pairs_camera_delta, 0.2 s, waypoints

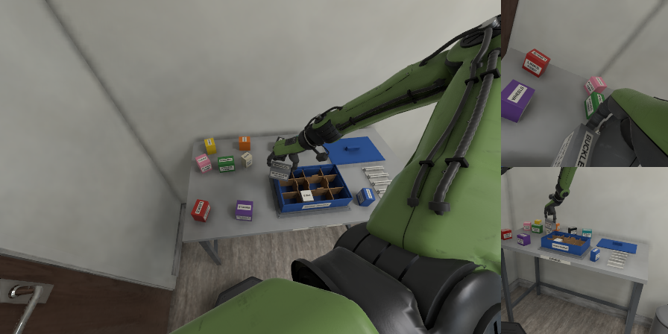R 112 -2 662, 0 62 79, -96 -23 18, 47, tips 14 5 124, 15 89 125, 6 44 67, -10 41 59. Base. Head -25 52. Camera 690, 0 -61 -79

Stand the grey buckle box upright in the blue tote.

position x=+80 y=-24 z=+30 rotation rx=+0.3 ry=-8.8 rz=-11.1 grip=-14 thumb thumb_x=+0 thumb_y=+6 thumb_z=+0 index index_x=+0 index_y=-6 index_z=+1 middle middle_x=+0 middle_y=+0 middle_z=+0 ring ring_x=+0 ring_y=+0 ring_z=+1 | head pan=+0.5 tilt=+0.0
